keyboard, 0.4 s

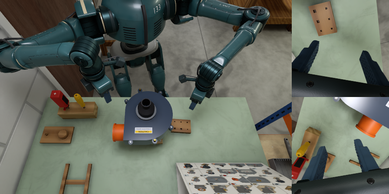R -156 514 307, 0 100 0, 64 0 -77, 49. L 220 660 360, 0 100 0, 50 0 87, 74. Base. Camera 1635, -1 87 50, 100 1 0

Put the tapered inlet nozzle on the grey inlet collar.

R> a1 f2 s1
